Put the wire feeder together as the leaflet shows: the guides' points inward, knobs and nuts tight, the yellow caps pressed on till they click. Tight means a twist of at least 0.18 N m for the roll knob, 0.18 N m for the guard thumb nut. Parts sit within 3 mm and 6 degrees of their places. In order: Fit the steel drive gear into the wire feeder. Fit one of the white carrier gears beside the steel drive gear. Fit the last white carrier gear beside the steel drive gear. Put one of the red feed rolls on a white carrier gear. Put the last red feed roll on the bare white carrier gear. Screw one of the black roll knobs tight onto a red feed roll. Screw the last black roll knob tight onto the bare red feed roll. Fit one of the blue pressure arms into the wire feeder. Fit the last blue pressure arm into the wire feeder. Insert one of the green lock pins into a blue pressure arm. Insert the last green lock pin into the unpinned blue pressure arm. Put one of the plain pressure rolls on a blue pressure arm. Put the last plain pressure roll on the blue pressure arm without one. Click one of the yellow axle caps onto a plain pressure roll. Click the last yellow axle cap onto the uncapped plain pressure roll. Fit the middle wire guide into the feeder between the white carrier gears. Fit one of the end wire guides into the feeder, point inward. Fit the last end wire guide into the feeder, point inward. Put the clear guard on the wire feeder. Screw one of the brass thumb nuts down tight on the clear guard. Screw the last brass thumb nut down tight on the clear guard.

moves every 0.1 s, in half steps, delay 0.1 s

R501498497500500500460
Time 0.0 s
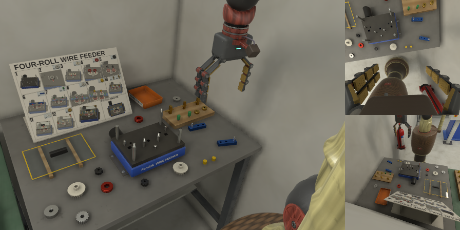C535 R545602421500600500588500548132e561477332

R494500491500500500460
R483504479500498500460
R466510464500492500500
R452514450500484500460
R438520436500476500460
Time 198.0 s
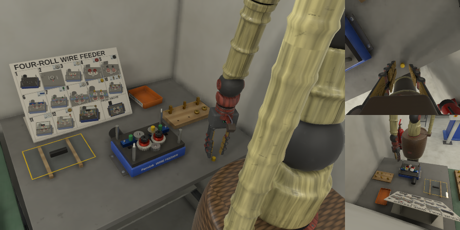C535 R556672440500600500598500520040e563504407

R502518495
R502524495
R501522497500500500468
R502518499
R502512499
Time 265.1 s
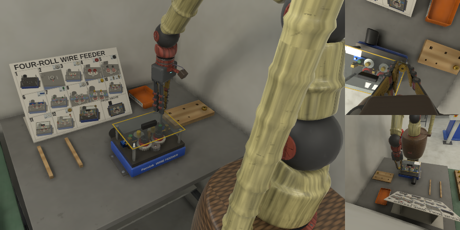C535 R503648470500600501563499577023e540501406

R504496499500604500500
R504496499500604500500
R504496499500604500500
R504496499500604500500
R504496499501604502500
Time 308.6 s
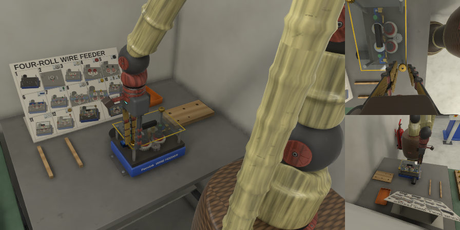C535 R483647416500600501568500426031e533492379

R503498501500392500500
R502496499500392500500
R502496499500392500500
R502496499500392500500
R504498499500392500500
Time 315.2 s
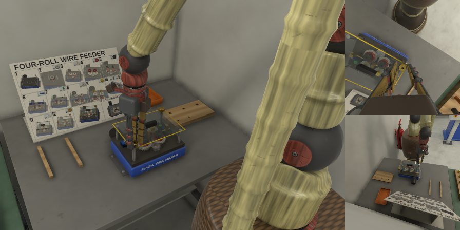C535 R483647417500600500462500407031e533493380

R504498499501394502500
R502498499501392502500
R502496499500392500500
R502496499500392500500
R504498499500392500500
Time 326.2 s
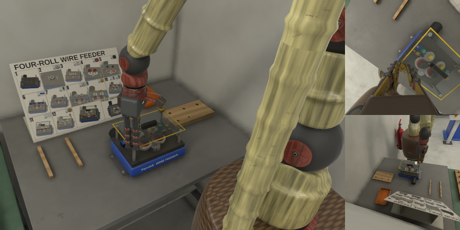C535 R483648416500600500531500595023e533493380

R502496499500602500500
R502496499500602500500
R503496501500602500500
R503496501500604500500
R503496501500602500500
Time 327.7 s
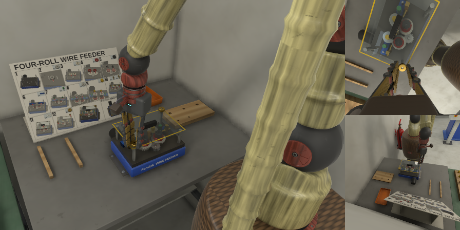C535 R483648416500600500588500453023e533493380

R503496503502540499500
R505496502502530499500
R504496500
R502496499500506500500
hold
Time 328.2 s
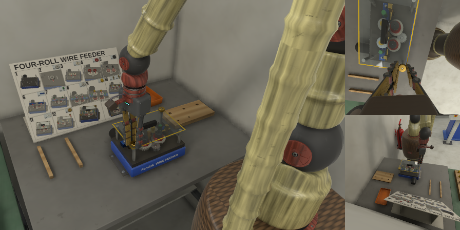C535 R483648416500600500573500432023e533493380

hold
R502496499501500502512
hold
hold
hold
hold
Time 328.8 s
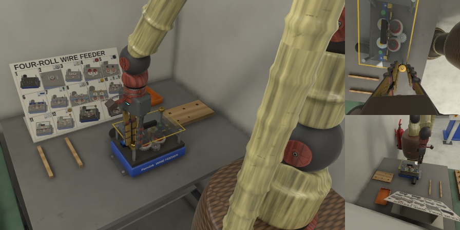C535 R483648416500600500573500432024e533493380

hold
R504494499
R504482499
R504464500500500500540
R504444505500500500540
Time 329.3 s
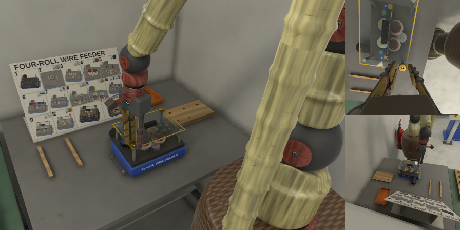C535 R483646417499600500573501432035e534492379

R507430512500500500540
R514428531499500498540
R516432552499500498540
R520444567500500500540
R523454575500500500540
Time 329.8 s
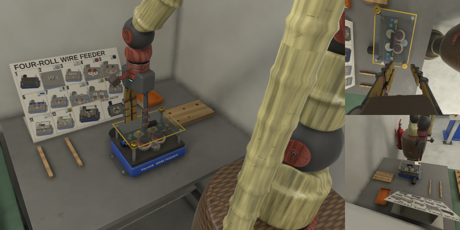C535 R485630423500600500573501432054e542485376

R524462570500500500540
R520466561499500498538
R515474543501500497500
R510482530
R507490512
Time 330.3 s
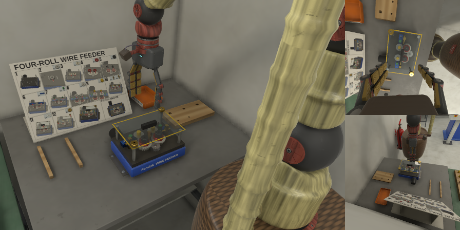C535 R489621441500600500573500432099e545484380

R505494502
hold
hold
hold
hold
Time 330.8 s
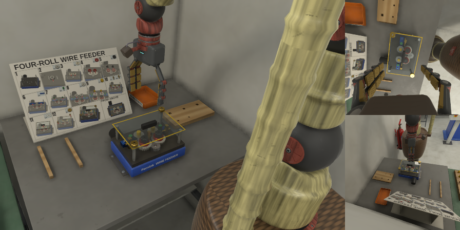C535 R490620442500600500573500432110e546484381

hold
hold
hold
hold
hold
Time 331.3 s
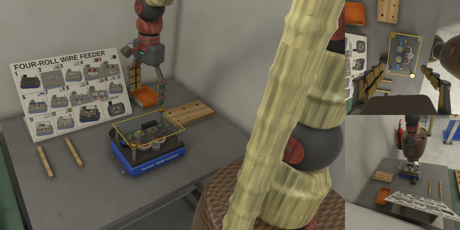C535 R490620442500600500573500432110e546484381

done
